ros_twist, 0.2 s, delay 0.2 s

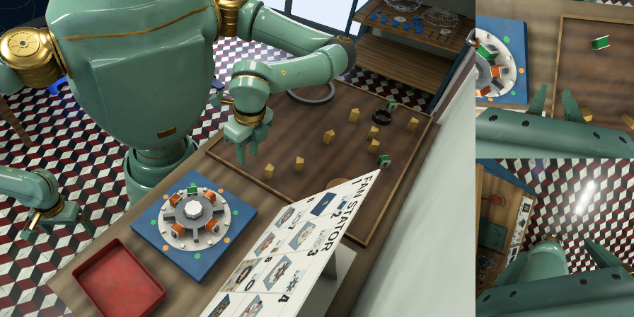R 247 -350 663, 0 0 -100, -50 -87 0, 110. L 426 120 913, 1 0 -100, -28 96 0, 31. Base. Camera 863 -155 1491, -57 33 -75, 48 88 1

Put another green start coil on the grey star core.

right_twist: {linear: {x: 0.000, y: 0.000, z: 0.000}, angular: {x: 0.00, y: 0.00, z: 0.00}}
right_gripper: {position: 0.110}
left_twist: {linear: {x: 0.001, y: 0.168, z: 0.002}, angular: {x: -0.02, y: -0.02, z: 0.68}}
left_gripper: {position: 0.036}
cmd_vel: {linear: {x: 0.000, y: 0.000}, angular: {z: 0.00}}
